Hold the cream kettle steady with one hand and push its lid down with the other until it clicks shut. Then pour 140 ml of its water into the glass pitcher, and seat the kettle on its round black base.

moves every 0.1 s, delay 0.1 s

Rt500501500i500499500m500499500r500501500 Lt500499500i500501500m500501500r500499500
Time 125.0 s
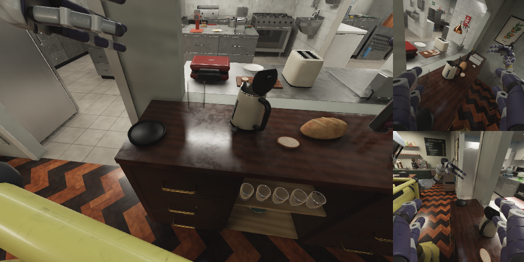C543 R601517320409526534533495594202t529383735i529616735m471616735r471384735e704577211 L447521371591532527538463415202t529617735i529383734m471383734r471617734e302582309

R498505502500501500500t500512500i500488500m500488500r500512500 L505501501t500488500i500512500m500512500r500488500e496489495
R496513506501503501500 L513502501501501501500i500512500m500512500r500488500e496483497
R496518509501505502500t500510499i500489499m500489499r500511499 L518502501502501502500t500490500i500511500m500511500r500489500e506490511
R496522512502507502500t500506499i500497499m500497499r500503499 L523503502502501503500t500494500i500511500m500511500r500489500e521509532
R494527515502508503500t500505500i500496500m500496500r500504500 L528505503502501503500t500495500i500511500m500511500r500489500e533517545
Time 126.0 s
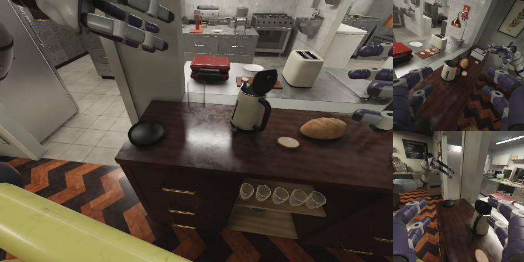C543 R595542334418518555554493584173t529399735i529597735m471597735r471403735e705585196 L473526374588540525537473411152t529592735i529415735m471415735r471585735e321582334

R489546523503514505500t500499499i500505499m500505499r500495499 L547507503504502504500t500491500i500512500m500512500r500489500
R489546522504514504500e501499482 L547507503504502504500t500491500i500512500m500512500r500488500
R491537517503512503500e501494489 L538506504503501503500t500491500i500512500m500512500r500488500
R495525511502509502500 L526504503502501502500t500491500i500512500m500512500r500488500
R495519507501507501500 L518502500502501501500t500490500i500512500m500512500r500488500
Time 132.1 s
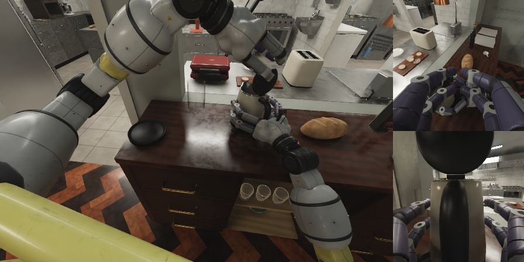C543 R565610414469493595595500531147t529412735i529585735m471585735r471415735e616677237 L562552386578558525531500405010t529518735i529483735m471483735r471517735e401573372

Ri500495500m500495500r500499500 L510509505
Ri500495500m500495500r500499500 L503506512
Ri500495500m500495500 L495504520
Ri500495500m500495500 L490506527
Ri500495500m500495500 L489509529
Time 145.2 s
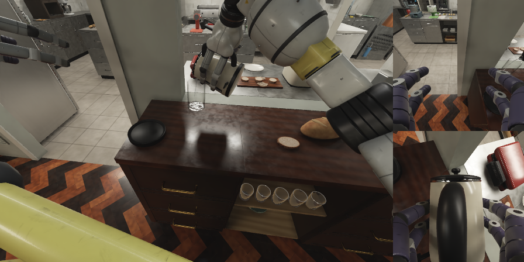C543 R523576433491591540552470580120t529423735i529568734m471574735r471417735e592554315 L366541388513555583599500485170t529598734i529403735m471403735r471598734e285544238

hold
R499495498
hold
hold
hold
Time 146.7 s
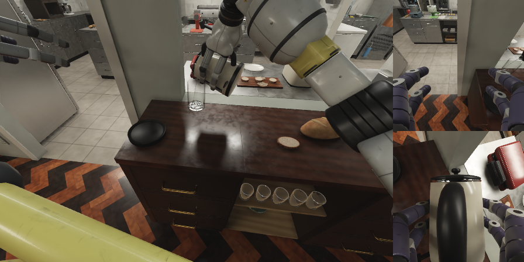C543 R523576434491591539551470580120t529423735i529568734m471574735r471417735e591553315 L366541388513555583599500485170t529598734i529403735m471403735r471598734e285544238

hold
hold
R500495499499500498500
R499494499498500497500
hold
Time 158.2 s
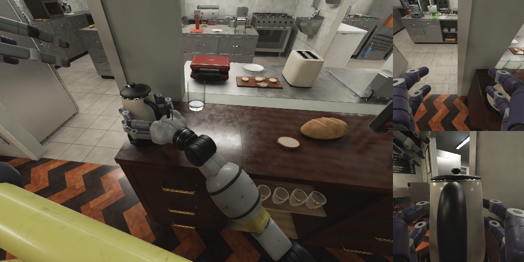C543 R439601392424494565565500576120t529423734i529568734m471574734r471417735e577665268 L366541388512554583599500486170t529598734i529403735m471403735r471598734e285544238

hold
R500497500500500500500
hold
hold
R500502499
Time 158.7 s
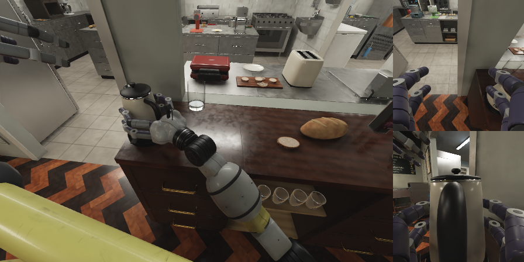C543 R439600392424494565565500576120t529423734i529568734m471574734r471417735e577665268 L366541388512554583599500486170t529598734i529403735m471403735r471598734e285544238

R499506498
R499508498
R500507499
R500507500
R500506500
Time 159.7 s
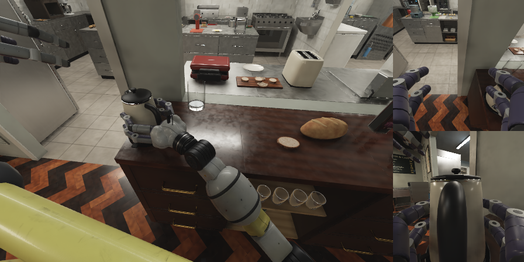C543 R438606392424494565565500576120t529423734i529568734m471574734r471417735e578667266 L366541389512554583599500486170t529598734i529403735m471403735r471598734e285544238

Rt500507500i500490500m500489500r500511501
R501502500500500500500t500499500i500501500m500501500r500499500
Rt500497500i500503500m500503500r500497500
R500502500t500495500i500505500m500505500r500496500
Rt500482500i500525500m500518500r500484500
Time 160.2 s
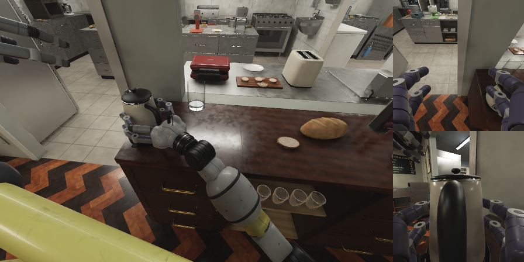C543 R438606392424493565565500576125t529420734i529571734m471577734r471414735e578667266 L366541389512554583599500486170t529598734i529403735m471403735r471598734e285544238

Rt500481500i500530500m500523500r500477500
Rt500485500i500522500m500517500r500486500
Rt500494500r500499500
Rr500507500
Rt500501500
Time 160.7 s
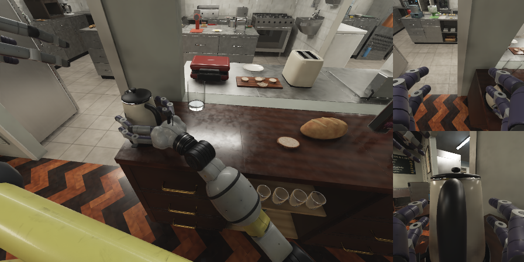C543 R438606392424493565565500576174t529399735i529599735m471599735r471397735e578667265 L366541389512554583599500486170t529598734i529403735m471403735r471598734e285544238

Rt500502500
hold
hold
hold
hold
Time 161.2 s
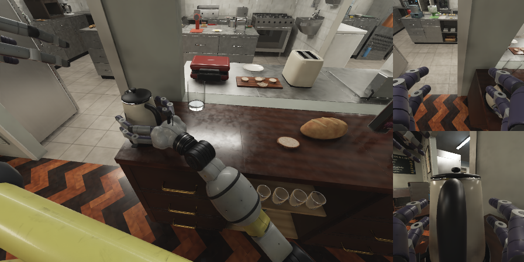C543 R438606392424493565565500576173t529401735i529599735m471599735r471401735e578667266 L366541389512554583599500486170t529598734i529403735m471403735r471598734e285544238

hold
hold
R502500498
R510500491
R519500484
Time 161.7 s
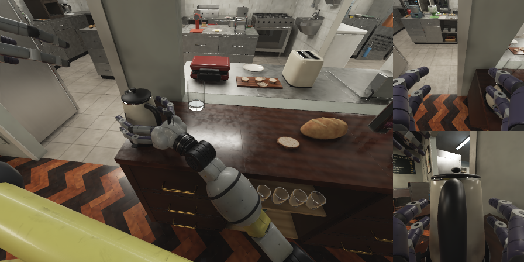C543 R439606391424493565565500576173t529401735i529599735m471599735r471401735e578667265 L366541388512554583599500486170t529598734i529403735m471403735r471598734e285544238

R528500476
R533499472
R536497469
R536494468
R535490469
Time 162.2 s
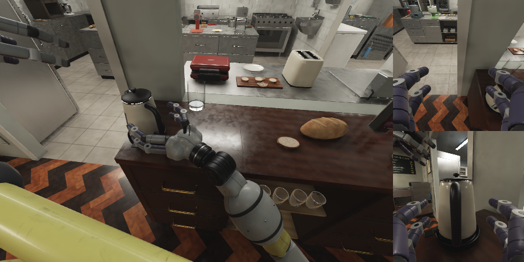C543 R456606377425494566566500575173t529401735i529599735m471599735r471401735e590673255 L366541389513554583599500485170t529598734i529403735m471403735r471598734e285544238

R534486470
R533482471
R532480473
R526481477
R521484482
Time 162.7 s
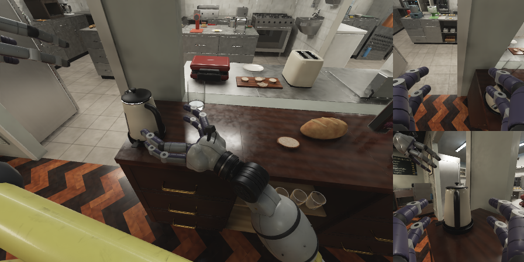C543 R475597361425494566566500575173t529401735i529599735m471599735r471401735e606676245 L366541389513554583599500485170t529598734i529403735m471403735r471598734e285544238

R512490490501499500500
hold
hold
hold
hold
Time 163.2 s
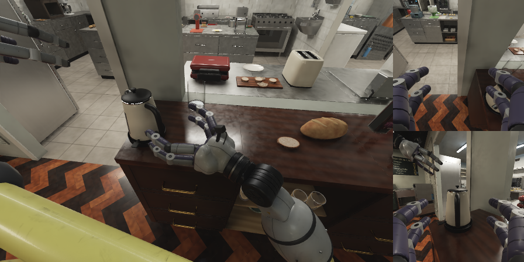C543 R479594357424494565565500576173t529401735i529599735m471599735r471401735e612675244 L366541389512554583599500486170t529598734i529403735m471403735r471598734e285544238

hold
hold
hold
hold
hold
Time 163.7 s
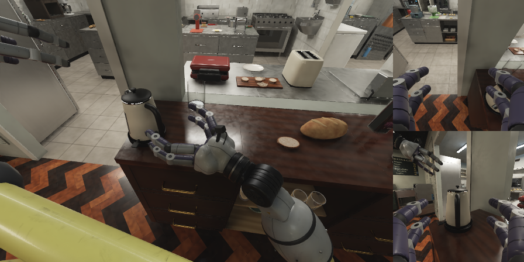C543 R479594357424493565565500576173t529401735i529599735m471599735r471401735e612675244 L366541389512554583599500486170t529598734i529403735m471403735r471598734e285544238

hold
hold
hold
hold
hold
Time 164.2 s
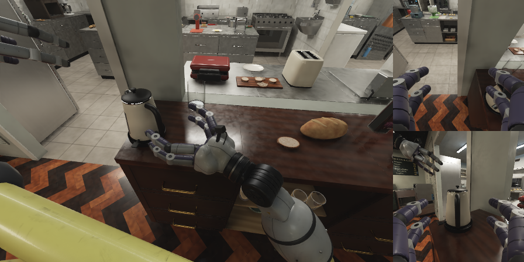C543 R479594357424493565565500576173t529401735i529599735m471599735r471401735e612675244 L366541389512554583599500486170t529598734i529403735m471403735r471598734e285544238

hold
hold
hold
hold
hold
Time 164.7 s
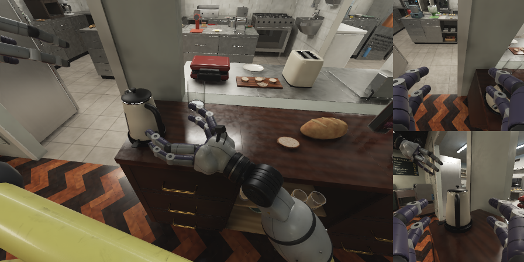C543 R479594357424493565565500576173t529401735i529599735m471599735r471401735e612675244 L366541389512554583599500486170t529598734i529403735m471403735r471598734e285544238

done
